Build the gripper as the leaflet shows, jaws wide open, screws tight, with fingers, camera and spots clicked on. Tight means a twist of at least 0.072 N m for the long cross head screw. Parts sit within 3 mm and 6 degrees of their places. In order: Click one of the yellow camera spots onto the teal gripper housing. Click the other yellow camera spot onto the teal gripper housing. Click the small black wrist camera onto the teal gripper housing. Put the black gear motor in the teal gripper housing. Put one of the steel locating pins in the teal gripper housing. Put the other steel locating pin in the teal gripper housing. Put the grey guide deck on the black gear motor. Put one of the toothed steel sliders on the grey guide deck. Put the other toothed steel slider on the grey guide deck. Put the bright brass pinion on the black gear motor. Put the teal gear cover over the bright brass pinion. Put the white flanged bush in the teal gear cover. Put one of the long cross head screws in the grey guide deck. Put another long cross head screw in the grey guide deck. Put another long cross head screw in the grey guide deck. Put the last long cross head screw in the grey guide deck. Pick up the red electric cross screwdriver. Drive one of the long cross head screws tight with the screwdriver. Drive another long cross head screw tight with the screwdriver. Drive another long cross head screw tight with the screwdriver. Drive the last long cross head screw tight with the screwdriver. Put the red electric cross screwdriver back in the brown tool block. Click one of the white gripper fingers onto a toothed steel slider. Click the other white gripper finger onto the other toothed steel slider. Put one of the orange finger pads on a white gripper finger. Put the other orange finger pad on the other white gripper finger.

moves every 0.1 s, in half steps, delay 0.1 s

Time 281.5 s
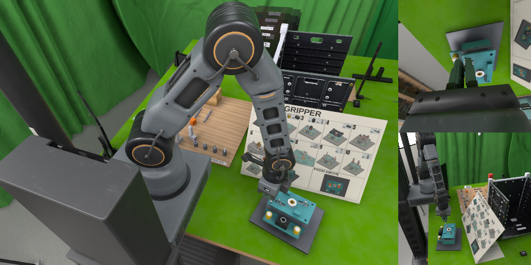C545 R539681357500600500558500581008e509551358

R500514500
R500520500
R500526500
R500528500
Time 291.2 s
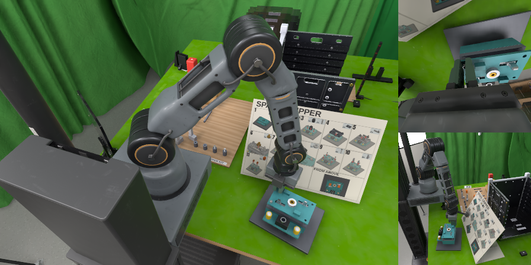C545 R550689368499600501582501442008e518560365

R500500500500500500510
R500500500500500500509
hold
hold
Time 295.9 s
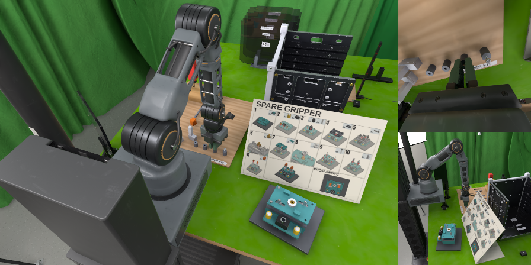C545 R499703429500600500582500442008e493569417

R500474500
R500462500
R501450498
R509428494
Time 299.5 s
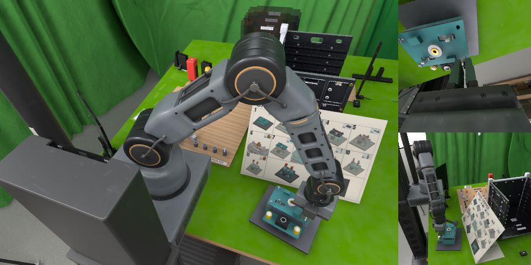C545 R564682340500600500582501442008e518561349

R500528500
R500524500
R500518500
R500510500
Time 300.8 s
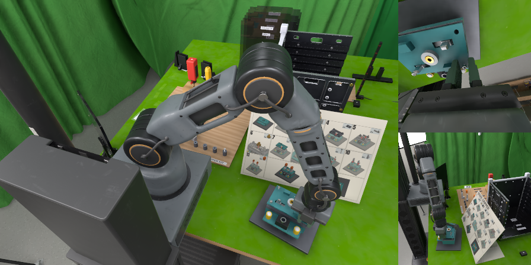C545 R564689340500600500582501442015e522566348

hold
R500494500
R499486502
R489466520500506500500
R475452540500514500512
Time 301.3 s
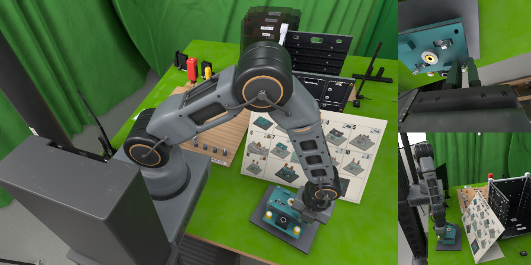C545 R564688340500600500582500442015e521565349

R458452567500522500500
R448464584500530500500
R442474594500534500500
R443480596500534500500
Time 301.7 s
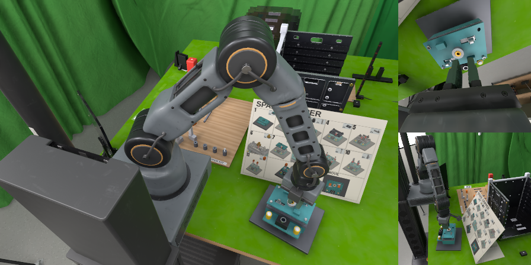C545 R556679353500600500572500431020e513555356

R441484596502534499500
R441484598502534501500
R441484596502534501500
R441484598500534500500
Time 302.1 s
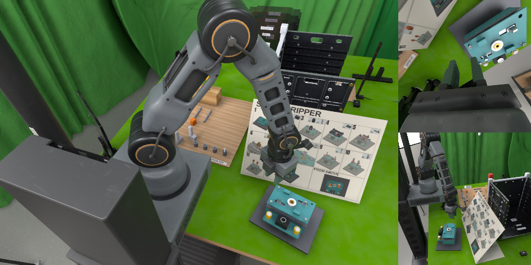C545 R543675373500600500553500415027e505549367

R441484598500534500500
R441484596502534501500
R441484596502534501500
R441484598502534501500
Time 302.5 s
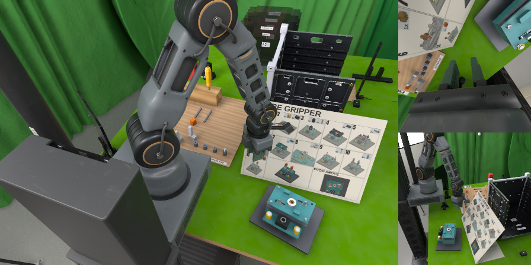C545 R533672390501600499533499406027e496545377

R441492598502534499500
R443506596502534499500
R450536584502530501500
R459568571501526502500
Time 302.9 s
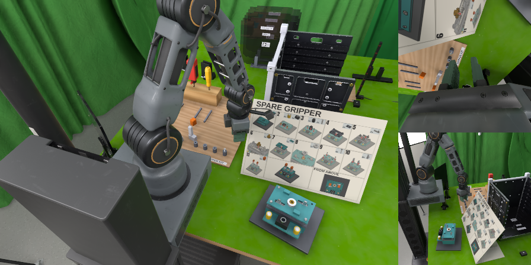C545 R519670413501600499506499400027e489545387

R472592549501518502500
R482600532502510501500
R491592515
R498574507502502499500
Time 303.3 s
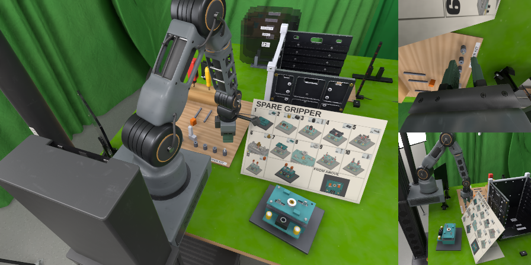C545 R512687423500600499492499400027e495556403

R499542502
hold
R500502500
hold
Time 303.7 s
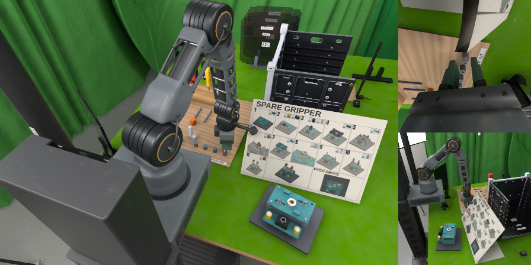C545 R511697424500600500491500400027e499564409

hold
R500512500
R500526500
R502530499
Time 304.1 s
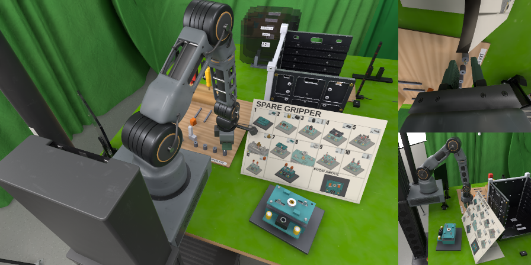C545 R511698424500600500491500400027e499565409

R502524499
R500514500
hold
hold
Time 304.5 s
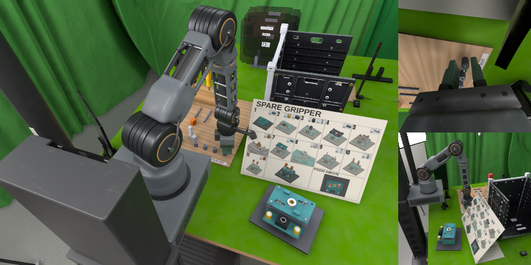C545 R512703424500600500491500400027e502570412

R500500500500500500473
hold
hold
hold
hold
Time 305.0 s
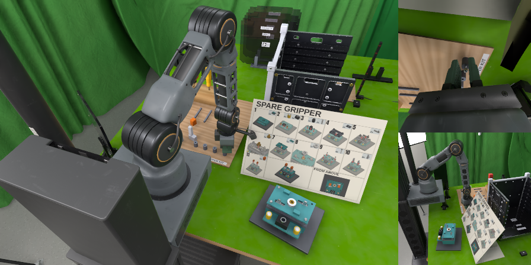C545 R512703424500600500491500400014e502570412

hold
hold
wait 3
R500488500
R500474500
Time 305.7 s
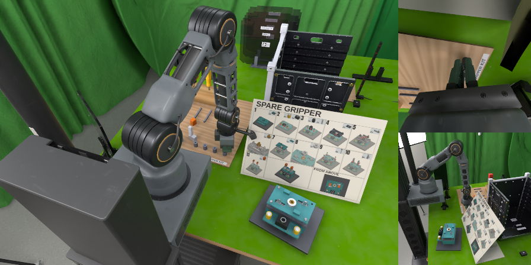C545 R512703424500600500491500400008e502570412

R500462500
R499450498
R502424493
R506404484
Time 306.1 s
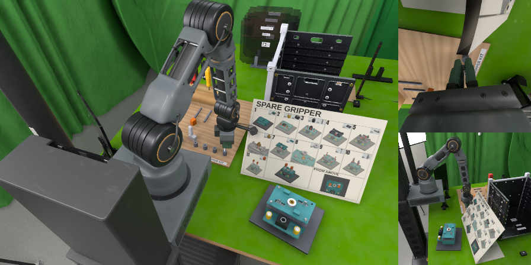C545 R512695424500600500491500400008e499563408

R514408459
R522426434
R535456412
R544484399
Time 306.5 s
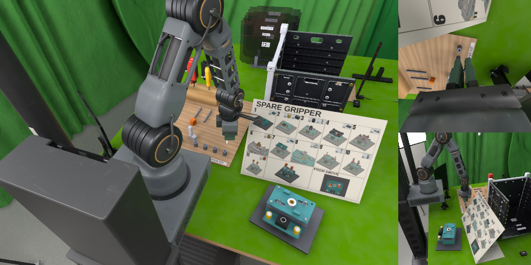C545 R514677416500600500491500400008e492549393

R551498395
R556498398
R561498401
R565498404
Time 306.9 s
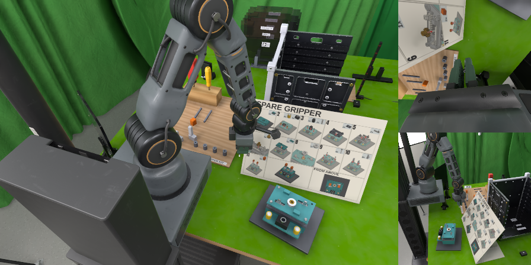C545 R524675396500600501491501400008e496546380

R573498408
R578498413
R584498418
R587498421
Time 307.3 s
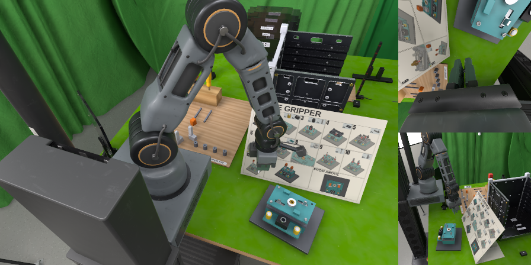C545 R539674377500600501491501400008e503548369

R590498426
R595498431
R599500438
R597508445
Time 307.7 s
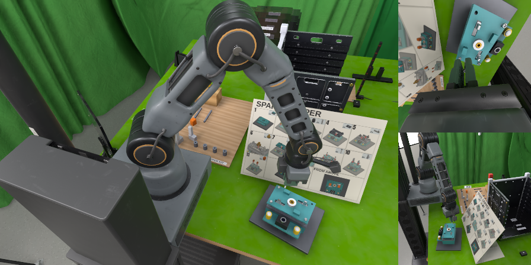C545 R558673362500600501491501400008e511553361

R576528459
R551544474
R526538487
R509522495
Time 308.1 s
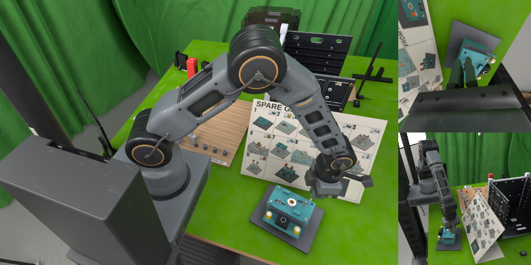C545 R574678353499600501491501400008e520563357

R502510499
hold
hold
hold
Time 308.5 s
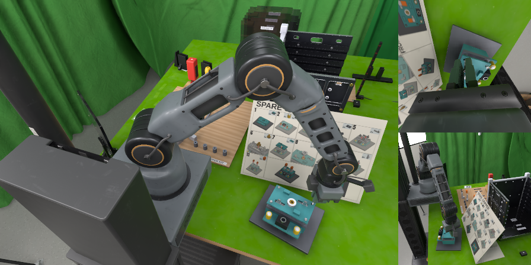C545 R575681352500600500491500400008e522565356

R499500502
hold
R499502502
R501504502
R501512502
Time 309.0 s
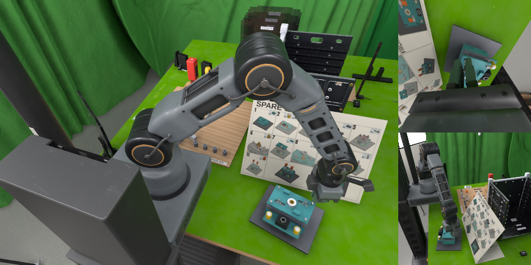C545 R575681353500600500491500400008e522565356

R500520500
R498526501
R498530501
R498538501
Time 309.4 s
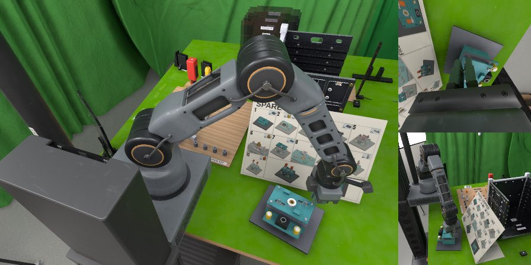C545 R575683353500600500491500400008e523567356

R498534501
R496526501
hold
hold
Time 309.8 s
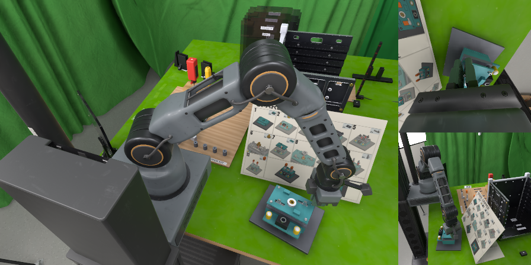C545 R576686353500600500491500400008e525568356

hold
R496508501
R496502501
R498500499
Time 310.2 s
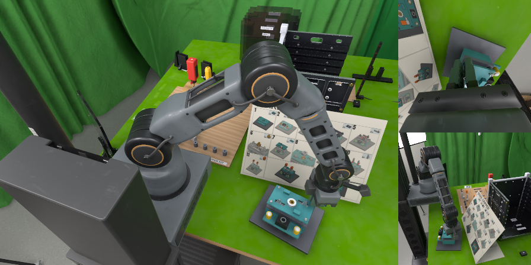C545 R575688353500600500491500400008e525569356

hold
R499500498
R502500499
R502500501
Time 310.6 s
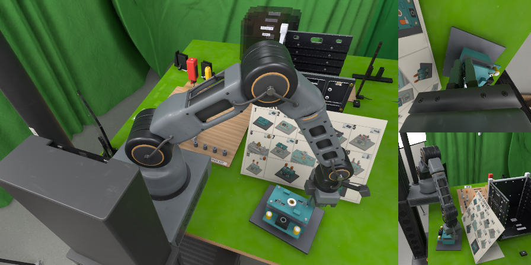C545 R575688353500600500491500400008e525569356

R501500504
R497500503
hold
hold
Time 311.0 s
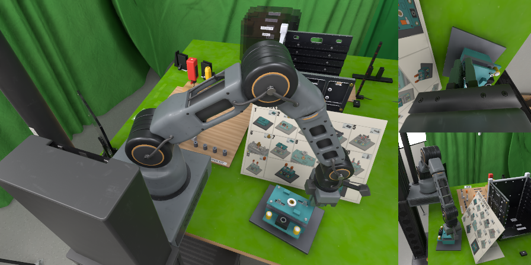C545 R575688353500600500491500400008e525569356

R501502498
R501508498
R500514500
hold
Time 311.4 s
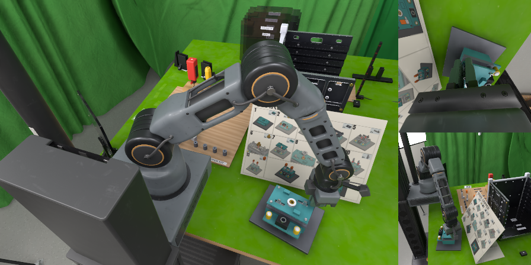C545 R575688353500600500491500400008e525569356

R498514501
hold
hold
R498502501
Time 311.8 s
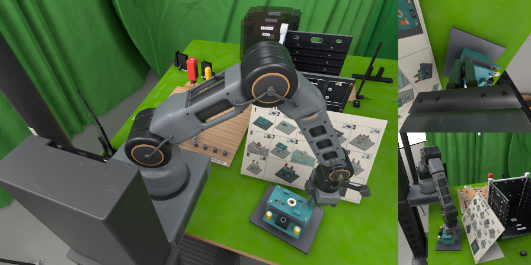C545 R575688353500600500491500400008e525569356

R498492501
R498490501
hold
R500498500
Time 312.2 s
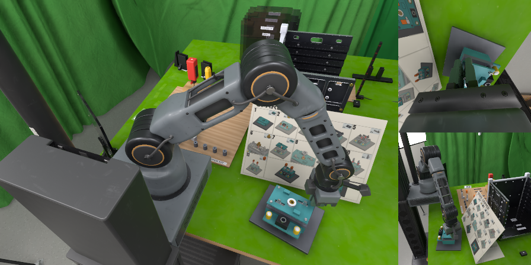C545 R575687353500600500491500400008e525568356

hold
hold
R502500499
R504500501
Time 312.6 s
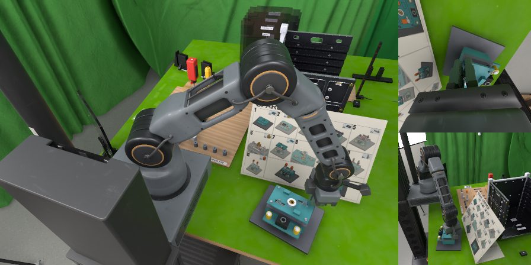C545 R575686353500600500491500400008e525568356

hold
R500502500
R500504500
R500506500
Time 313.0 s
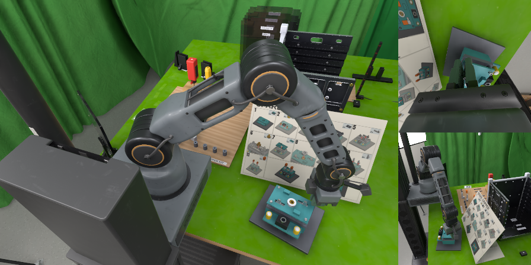C545 R575687353500600500491500400008e525569356

R501504498
hold
R501500498
R499502498
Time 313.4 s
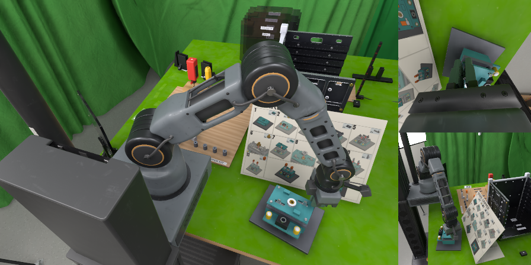C545 R575687353500600500491500400008e525569356

R499506498
R500508500
R500506500
R500506500
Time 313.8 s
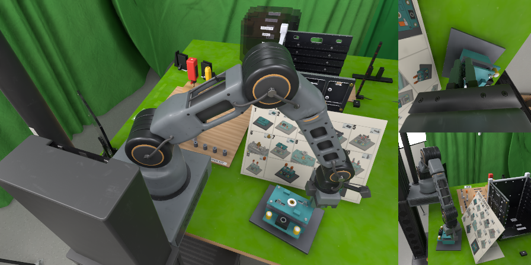C545 R575688352500600500491500400008e526570356

hold
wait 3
R500500500500500500510
R500500500500500500506
hold
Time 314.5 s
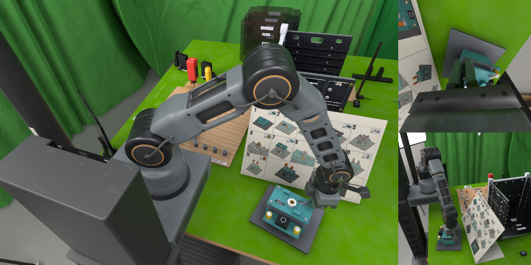C545 R575689352500600500491500400008e526570356

hold
hold
hold
hold
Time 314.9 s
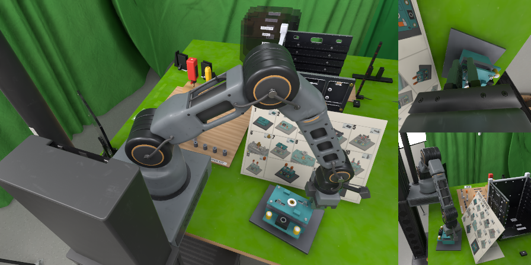C545 R575689352500600500491500400014e526570356

hold
R500482500
R500460500500500500540
R499430502500500500540
R493406506500498500540
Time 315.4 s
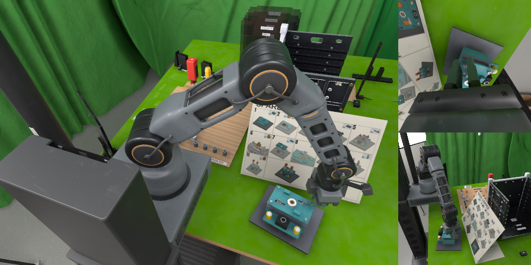C545 R575685352500600500491500400014e524568356

R487392514500496500540
R478392520500494500535
R466400536500492500500
R451414550500488500500
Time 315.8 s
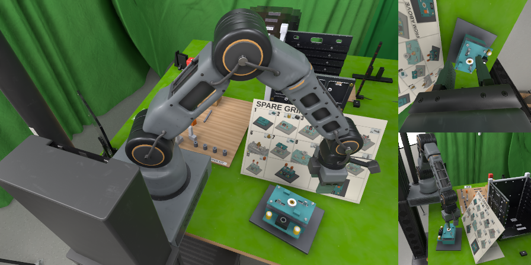C545 R572661356501600500494500400048e512555358

R437442566499484498500
R428466579499482498500
R426486588499480498500
R429496591501480498500
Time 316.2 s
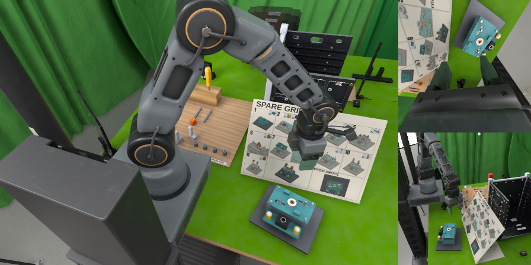C545 R559650370502600500506500400060e497544363

R430500593502480499500
R432500595502480499500
R433498599501478498500
R436498600501478498500
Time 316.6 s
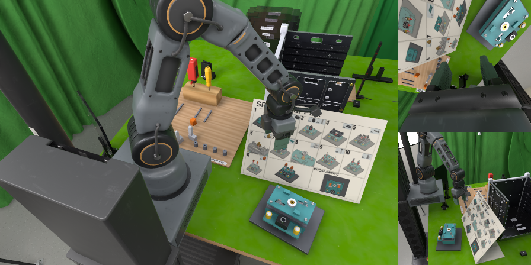C545 R544650389504600501521500402060e487540369

R438500601502480499500
R440500603502480499500
R443500604501478498500
R443498604503478497500
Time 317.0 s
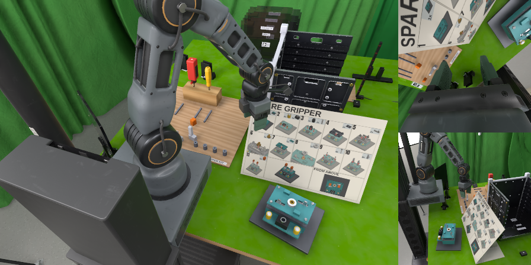C545 R531649410506600501535499406060e481539374

R445500606504480499500
R446500608502480499500
R448500609502478499500
R448498609504478499500
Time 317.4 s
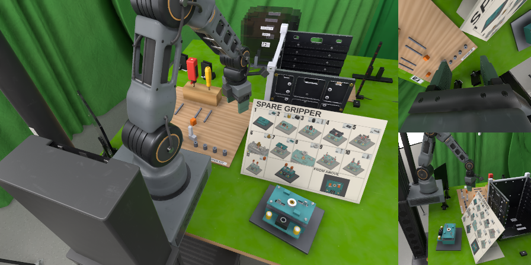C545 R520649432507600503549499413060e478540382

R450498608504478499500
R452500608503480497500
R453500610501480498500
R453500610502480499500
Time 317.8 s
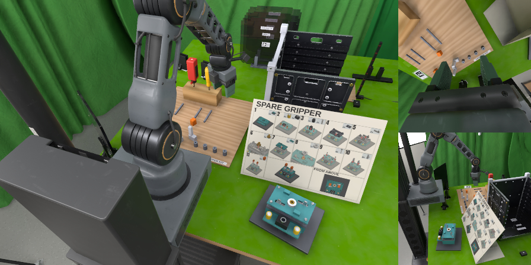C545 R510649454508599506562499421060e477543392

R453498610504478499500
R455498609504478499500
R455500609504478499500
R455500611504480499500
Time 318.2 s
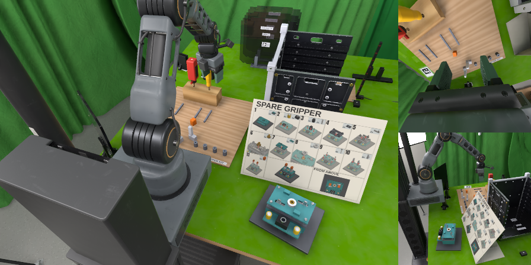C545 R500648477508599508573500432060e475549404

R453500612503480497500
R453500610503478497500
R453500610504478499500
R455500609504480499500
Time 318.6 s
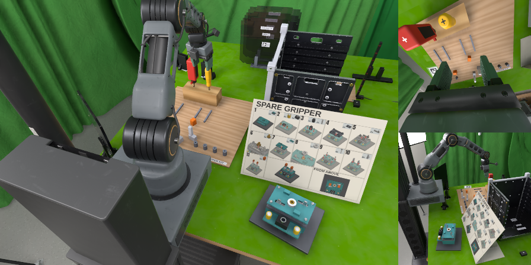C545 R490648500508599511583500444060e472560417

R454502607504480499500
R455504603504480499500
R463510585502484499500
R473514561502488499500
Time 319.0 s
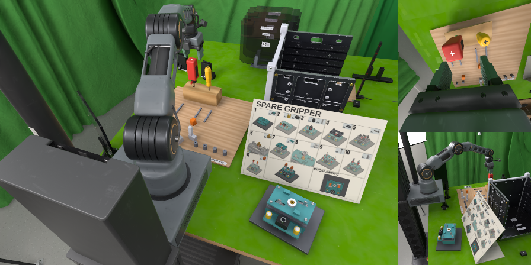C545 R480648521507599514590500456060e469577430

R486510533
hold
hold
hold
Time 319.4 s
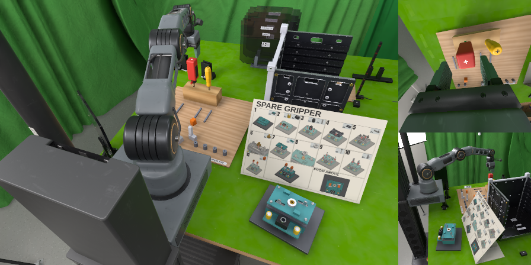C545 R478649527507599515591500459060e467591436

R501516498
R501532496500502500500
R501554496
R500568500
